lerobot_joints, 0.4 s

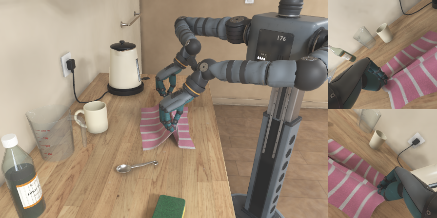R joints 70 84 -84 143 41 -88 98, 347 -297 71, -1 0 -100, 81 -59 0, 0, tips 14 38 124, 21 49 125, 4 48 126, -12 47 122, -28 49 109. L joints 88 9 -98 86 -120 55 -129, 484 -112 72, 0 0 -100, -80 60 0, 0, tips 15 -39 125, 22 -49 125, 4 -48 126, -12 -47 122, -27 -49 109. Torso joints 786. Camera 982 429 519, -58 -67 -47, -76 65 1
{"right_j1.pos": 69.8, "right_j2.pos": 84.4, "right_j3.pos": -83.6, "right_j4.pos": 142.7, "right_j5.pos": 41.0, "right_j6.pos": -87.9, "right_j7.pos": 98.2, "right_grip.pos": 0, "right_thumb_x.pos": 14.0, "right_thumb_y.pos": 37.9, "right_thumb_z.pos": 124.4, "right_index_x.pos": 21.4, "right_index_y.pos": 48.6, "right_index_z.pos": 125.1, "right_middle_x.pos": 3.5, "right_middle_y.pos": 48.2, "right_middle_z.pos": 125.8, "right_ring_x.pos": -12.4, "right_ring_y.pos": 47.3, "right_ring_z.pos": 122.0, "right_little_x.pos": -27.6, "right_little_y.pos": 48.9, "right_little_z.pos": 109.4, "left_j1.pos": 88.2, "left_j2.pos": 8.7, "left_j3.pos": -97.6, "left_j4.pos": 85.7, "left_j5.pos": -119.6, "left_j6.pos": 55.5, "left_j7.pos": -129.0, "left_grip.pos": 0, "left_thumb_x.pos": 14.8, "left_thumb_y.pos": -38.6, "left_thumb_z.pos": 124.9, "left_index_x.pos": 21.6, "left_index_y.pos": -49.2, "left_index_z.pos": 125.3, "left_middle_x.pos": 3.8, "left_middle_y.pos": -47.8, "left_middle_z.pos": 125.8, "left_ring_x.pos": -12.5, "left_ring_y.pos": -47.1, "left_ring_z.pos": 122.0, "left_little_x.pos": -27.1, "left_little_y.pos": -49.0, "left_little_z.pos": 109.4, "t1.pos": 785.8}

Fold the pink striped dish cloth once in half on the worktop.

{"right_j1.pos": 74.5, "right_j2.pos": 95.9, "right_j3.pos": -77.8, "right_j4.pos": 142.7, "right_j5.pos": 56.7, "right_j6.pos": -77.9, "right_j7.pos": 76.5, "right_grip.pos": 0, "right_thumb_x.pos": 20.9, "right_thumb_y.pos": 78.8, "right_thumb_z.pos": 101.2, "right_index_x.pos": 18.1, "right_index_y.pos": 25.8, "right_index_z.pos": 113.4, "right_middle_x.pos": 5.4, "right_middle_y.pos": 35.2, "right_middle_z.pos": 117.9, "right_ring_x.pos": -12.4, "right_ring_y.pos": 47.3, "right_ring_z.pos": 122.0, "right_little_x.pos": -27.0, "right_little_y.pos": 49.2, "right_little_z.pos": 109.3, "left_j1.pos": 93.6, "left_j2.pos": 8.4, "left_j3.pos": -95.5, "left_j4.pos": 98.3, "left_j5.pos": -118.1, "left_j6.pos": 71.8, "left_j7.pos": -109.5, "left_grip.pos": 0, "left_thumb_x.pos": 20.9, "left_thumb_y.pos": -80.7, "left_thumb_z.pos": 100.5, "left_index_x.pos": 18.0, "left_index_y.pos": -24.5, "left_index_z.pos": 112.4, "left_middle_x.pos": 5.7, "left_middle_y.pos": -36.1, "left_middle_z.pos": 119.1, "left_ring_x.pos": -12.5, "left_ring_y.pos": -47.6, "left_ring_z.pos": 122.0, "left_little_x.pos": -27.0, "left_little_y.pos": -49.8, "left_little_z.pos": 109.4, "t1.pos": 785.8}
